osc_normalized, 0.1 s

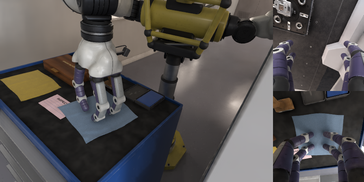R 837 -76 24, 0 0 -100, 41 91 0, 36, tips 29 -31 235, 29 31 234, -29 31 234, -29 -31 235. L 517 868 134, 0 0 -100, 0 -100 0, 202, tips 29 117 235, 29 -117 234, -29 -117 234, -29 117 234. Camera 1250 206 417, -79 -29 -54, -40 91 10

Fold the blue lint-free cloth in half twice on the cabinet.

[0.000, 0.000, 0.000, 0.000, 0.000, 0.000, 0.66, 0.000, 0.016, -0.001, 0.000, -0.018, 0.002, 0.000, -0.018, 0.002, 0.000, 0.018, 0.002, 0.000, 0.000, 0.000, 0.000, 0.000, 0.000, -1.00, 0.000, 0.000, 0.000, 0.000, 0.000, 0.000, 0.000, 0.000, 0.000, 0.000, 0.000, 0.000]
